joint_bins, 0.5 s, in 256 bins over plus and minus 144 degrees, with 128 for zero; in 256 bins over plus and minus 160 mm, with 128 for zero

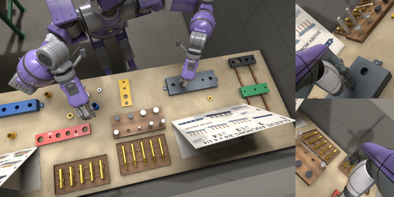R joints 118 52 -37 117 -106 115 -130, 480 -227 249, 0 0 -100, 100 0 0, 96, tips 15 -12 123, 21 106 124, 4 106 125, -13 107 122. L joints 93 75 -51 122 80 -63 10, 492 236 70, 7 -1 -100, -82 57 -6, 3, tips 15 -37 123, 23 -52 124, 6 -59 126, -10 -43 56. Torso joints 329. Base. Camera 748 -120 920, -27 16 -95, 41 91 4

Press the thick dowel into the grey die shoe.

128 128 128 128 128 128 128 255 128 128 128 128 128 128 128 128 128 128 128 128 128 128 127 128 127 129 128 0 128 129 129 128 127 129 128 129 127 128 128 128 128 128 128 128
